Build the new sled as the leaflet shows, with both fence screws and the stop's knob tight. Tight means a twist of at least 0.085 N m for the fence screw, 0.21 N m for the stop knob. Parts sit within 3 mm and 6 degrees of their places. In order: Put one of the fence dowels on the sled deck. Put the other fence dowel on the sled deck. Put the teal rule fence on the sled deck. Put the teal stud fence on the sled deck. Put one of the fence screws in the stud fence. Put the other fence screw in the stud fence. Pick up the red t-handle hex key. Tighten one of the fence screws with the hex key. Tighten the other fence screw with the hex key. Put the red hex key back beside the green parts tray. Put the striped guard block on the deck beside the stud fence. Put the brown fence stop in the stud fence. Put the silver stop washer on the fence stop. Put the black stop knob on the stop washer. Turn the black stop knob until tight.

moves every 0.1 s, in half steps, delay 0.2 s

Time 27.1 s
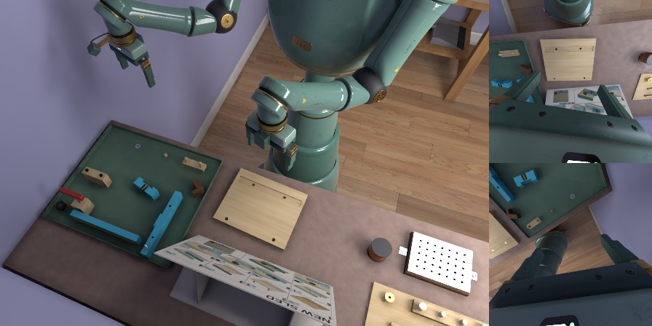C558 R414690441500600500423500564110e478660468 L509696374500600500577500436110e571665404

hold
L510508506
L528522514
R501498502 L552538524
L575552532
L585564535
L591570533
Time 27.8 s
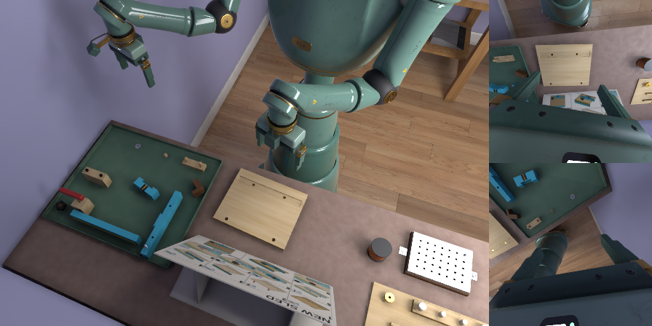C558 R414690442500600500423500564110e477660468 L520704379500600500576499436110e584670407

L592572534
L592574539
L593572541
L595572541
L595572541
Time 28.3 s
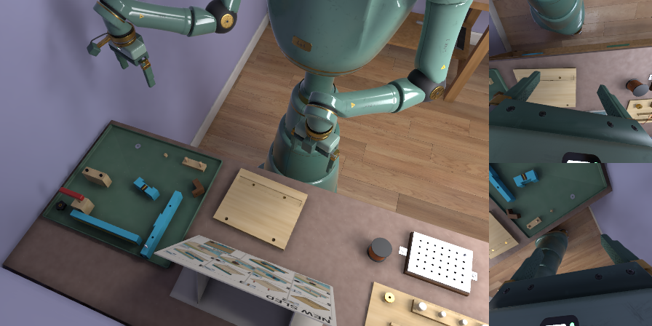C558 R414690442500600500424500564110e477660468 L543722387500600500576499436110e609671410

L595570540
L594570538
L595572540
L595572541
L597572540e549470505
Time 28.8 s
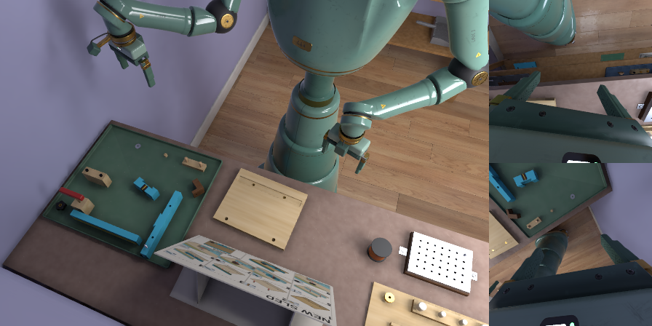C558 R414690442500600500424500564110e477660468 L572745399501600500576499435110e637661415

L595572537
L594570535
L587568534
L578566535
L564554529
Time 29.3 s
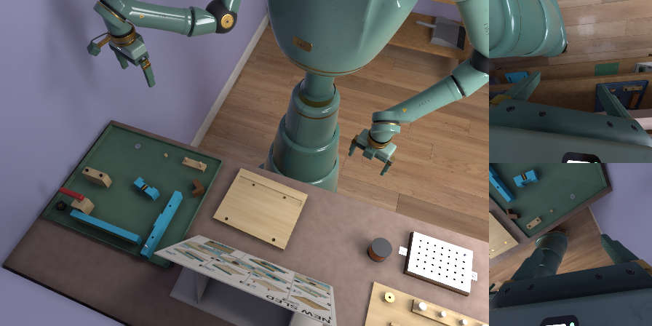C558 R414690441500600500424500564110e477660468 L597763407501600500576499435110e645656416

L545538521
L526520511
L509506504
hold
L499500498
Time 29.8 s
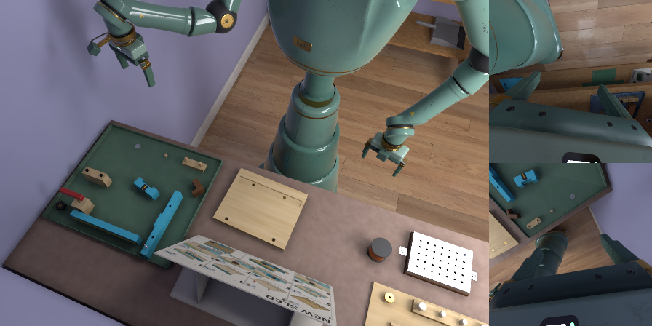C558 R414690442500600500424500564110e477660468 L610774413500600500576500435110e645656419

hold
hold
R498500505504500503500
R494498515507498505500
R488498525512496509500e497506515
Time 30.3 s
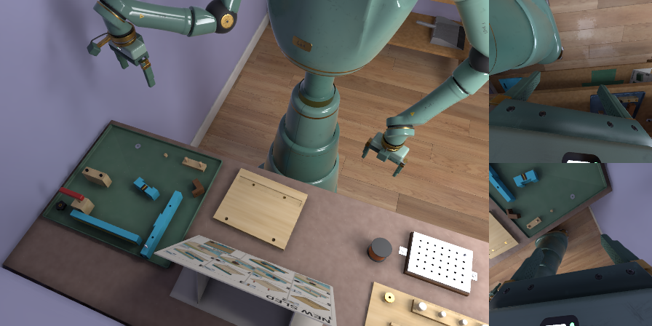C558 R414690442500600500424500564110e477660468 L610774413500600500576500436110e645657419

R484496534517494514500e495508523
R481492540522492515500e495510528
R478490546527492520500e492510532
R474486553531490524500e493512538
R474480557537486526500e494512544
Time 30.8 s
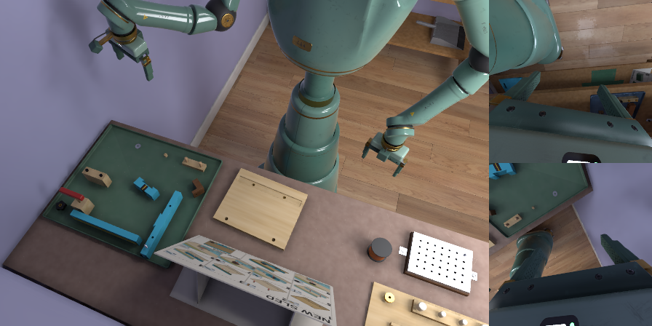C558 R410688452486597519421477558110e476662474 L610774413500600500576500436110e645656419

R475474559540484528500e493512549
R477468558544482531500e492512557
R482462555549478530500e492512561
R486454549552474533500e493510567
R492450539556470536500e494506572
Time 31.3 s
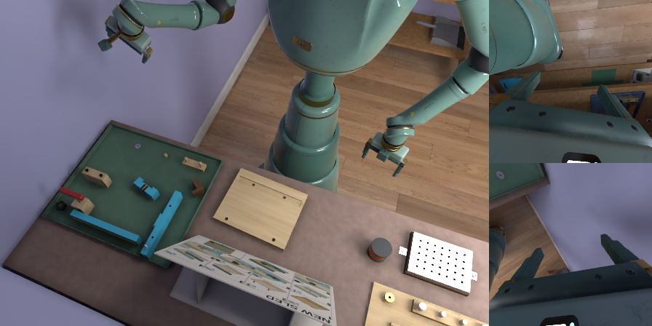C558 R404682466459578547425442532110e475665485 L610774413500600500576500436110e645656419

R501448527558466535500e493500575
R510444510562460534500e491496576
R515440485569452535500e490492569
R518432449577444533500e486488553
R517424411581442531500e480486529
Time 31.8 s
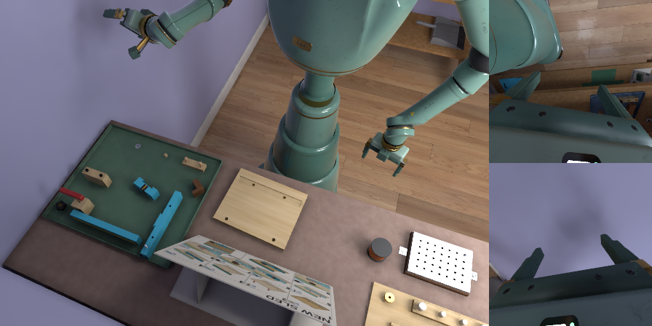C558 R404667473422527557448421468110e474666506 L610774413500600500576500436110e645656419

R513422381580446529500e475488500
R508424361574452528500e474490478
R511426348568456529500e473488462
R516428341565458531500e471486455
R525430336564458534500e469484451
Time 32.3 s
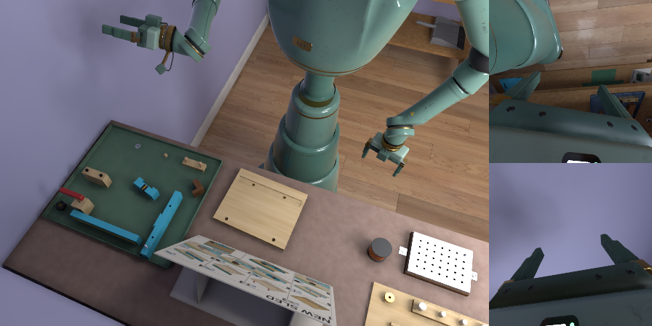C558 R408647443404476511498463407110e469663510 L610774413500600500576500436110e645657419

R536432332564460538500e470482448
R551436331562460543500e469478447
R567444334561458549500e470474448
R579452341558458553500e470470448
R593462349557458558500e470466448
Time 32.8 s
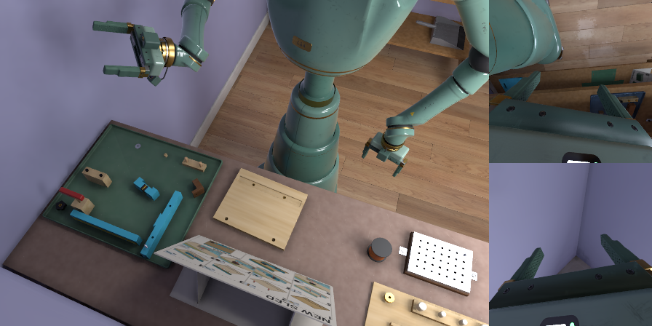C558 R417629398423454456534529410110e461659496 L610774413500600500576500436110e645656419

R602472362554458562500e470462448
R610484376552458565500e470458450
R614494392548458567500e471454452
R613506411545458569500e472452454
R609516429540456574500e475450454
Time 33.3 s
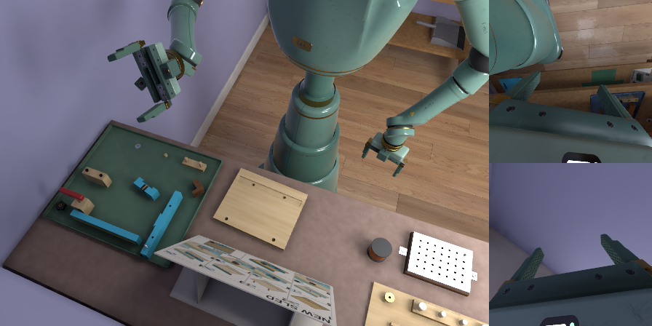C558 R444622359474460412525585454110e454650481 L610774413500600500576500436110e645656419

R601524447538454573500e478446455
R590532465535456572500e479444457
R578538480530456572500e481442458
R565538494528454572500e485442460
R549538507527454570500
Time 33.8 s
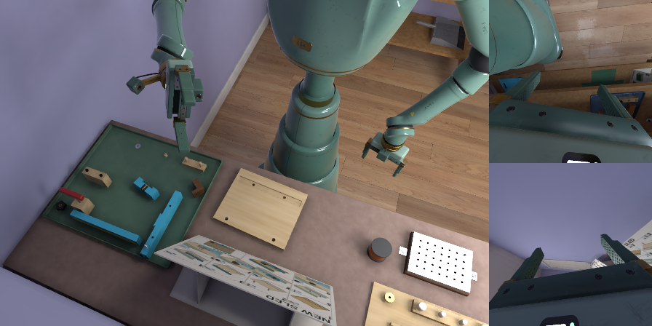C558 R473631343532502405465593490110e447634467 L610774413500600500576500436110e645656419

R533540519526454568500
R517538527524454564500
R505532534522456561500
R492526539521456559500
R478520544522458556500
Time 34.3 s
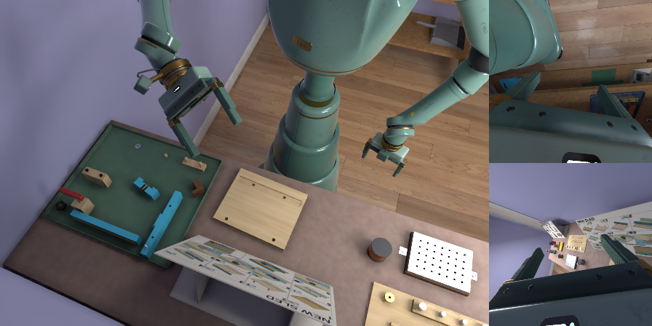C558 R481642348551546428423562485110e445623460 L610774413500600500576500436110e645656419

R469514544520458553500
R462506543520460549500
R456498545519462544500
R452492542520464541500
R451486540518468538500
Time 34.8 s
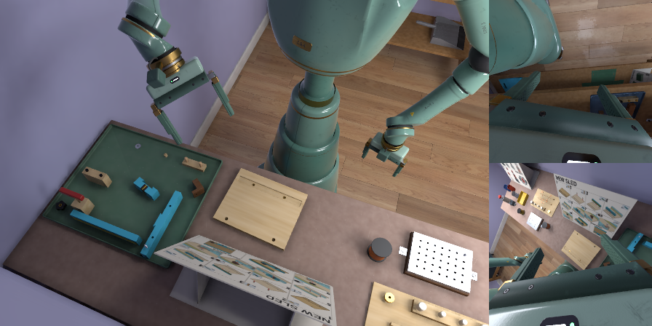C558 R474647360541581459412525460110e444609455 L610774413500600500576500436110e645656419

R452480538516470534500
R453478535517472532500
R455476531517476527500
R458474527515478524500
R462474523512480523500
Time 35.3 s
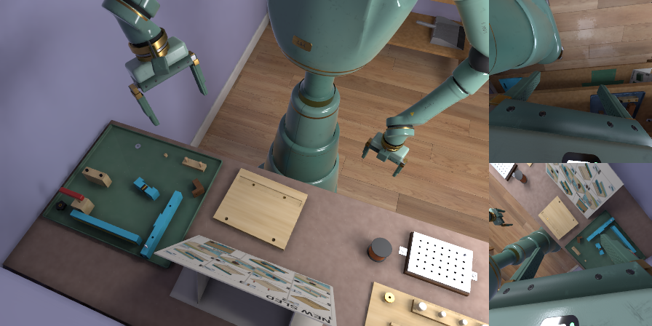C558 R459643372518597486423505436110e444596452 L610774413500600500576500436110e645656419

R469476519511484519500
R473478517510486515500
R478482514508490511500
R483486511507492508500
R489490508504494507500
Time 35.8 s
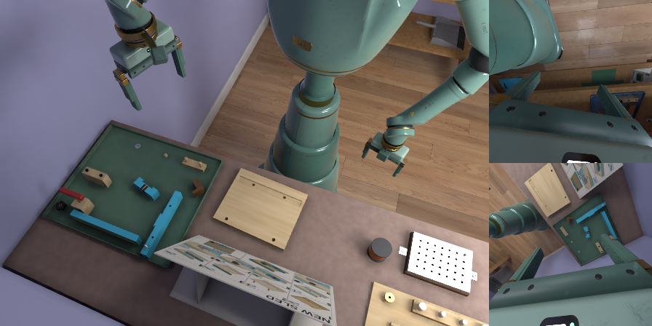C558 R450637377503600498433500425110e445589451 L610774413500600500576500436110e645656419

hold
hold
R500498500
R500500500 L499502503
R500506500e502506499 L497508504e500508504
R501514502e500516500 L497514504e499516507
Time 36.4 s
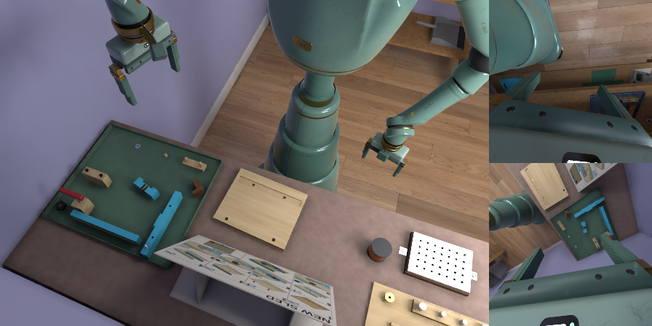C558 R449636378500600500435500424110e446588451 L610774413500600500576500436110e645657419

R501522502e499524498 L499520503e500522509
R500528500e499530498 L499526503e499528507
R500534500e499538498 L500534500e501534506
R500538500e499542498 L500540500e498540505
R500544500e497546499 L500544500e496544505
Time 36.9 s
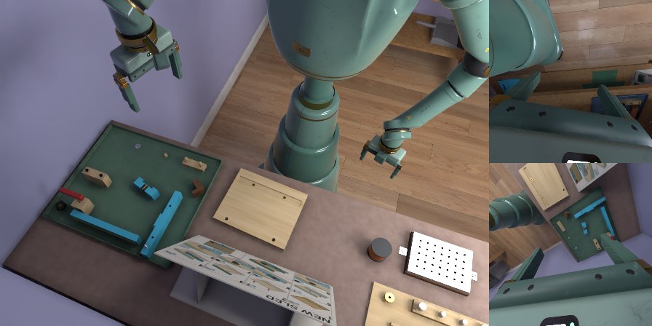C558 R449642378500600500435500424110e445593450 L609780414500600500576500436110e645661421

R498550501e497548499 L500550500e491546505
R498548501e497546499 L501548502e493544504
R500540500e497542499 L500538500e499540503
R501540502e497542499 L500538500e500540504
R501540502e497542499 L500540500e497540504
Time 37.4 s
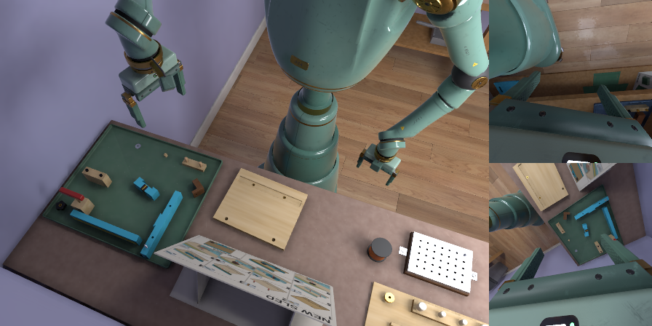C558 R449655378500600500435500424110e444606450 L609793414500600500576500436110e643674422

R500538500e496538497 L501538502e499538503
R500538500e496538497 L501538502e499538503
R501542502502500499500e496542497 L501540502e496540502
R500540500e496540497 L500540500e496538502
R500538500e495538498 L500538500e498538501
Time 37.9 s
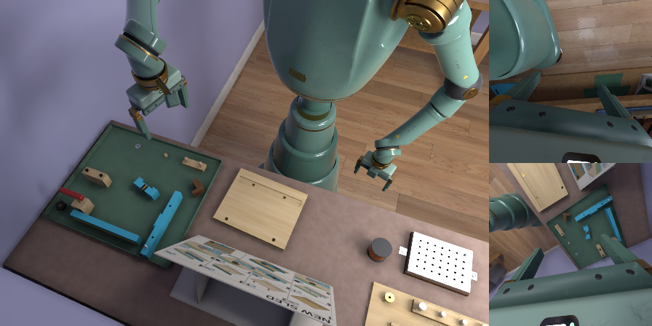C558 R449666378500600500435500424110e443617450 L609804414500600500576500436110e643684423

R500536500e493538499 L500536500e501538502
R500540500e493542499 L500538500e499540503
R500540500e493542499 L501540502e498540501
R500542500e493542499 L501542502e496540500
R500538500e493540499 L500538500e498538501
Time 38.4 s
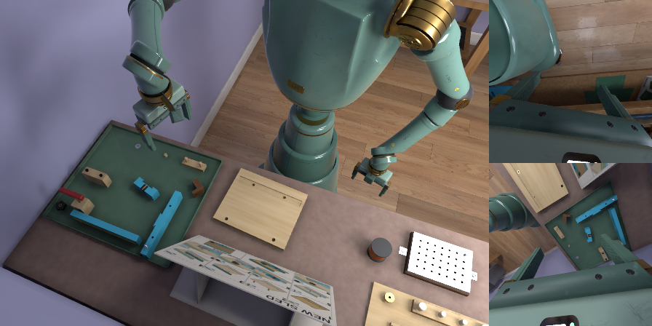C558 R449677378500600500435500424110e442629450 L609815414500600500576500436110e642695424

R500540500e493540499 L500538500e498538501
R500540500e491540500 L503540501e498538501
R501538502e490540499 L500538500e498538501
R501540502e490542499 L500540500e496540500
R500540500e490540499 L501540502e496540500
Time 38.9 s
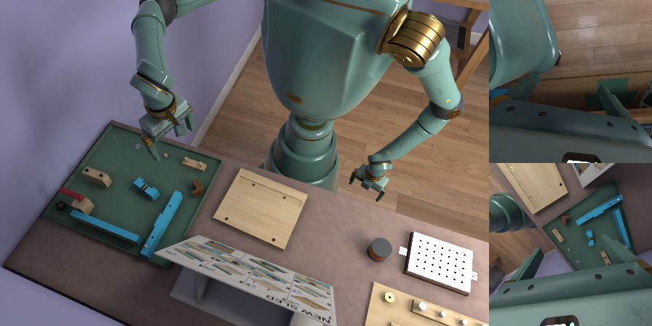C558 R449690378500600500435500424110e439642449 L609827414500600500577500436110e642708424

R500538500e490538499 L501538502e496538502
R500540500e490540499 L501540502e494538501
R500540500e490540499 L500538500e494538501
R500536500e490536499 L499536498e497536499
R500538500e489538497 L500538500e497538499
